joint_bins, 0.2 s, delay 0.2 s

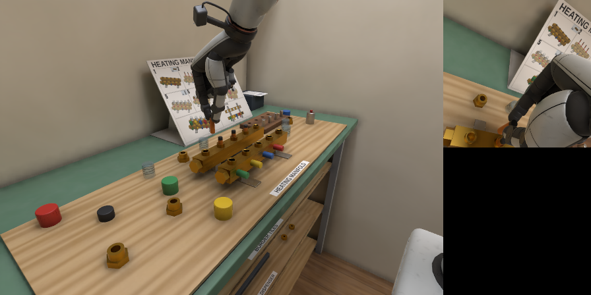R joints -13 -2 105 -36 52 23, 623 92 156, 1 -1 -100, 98 -21 1, 0, tips 21 51 176, 23 79 178, 9 64 89, -15 61 80, -31 59 72. Torso joints 325. Base. Camera 209 499 321, 63 -66 -41, -73 -68 -2

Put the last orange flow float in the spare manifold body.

125 129 132 125 124 136 0 128 128 128 128 128 128 128 128 128 128 128 128 128 128 128 128 128 128 128
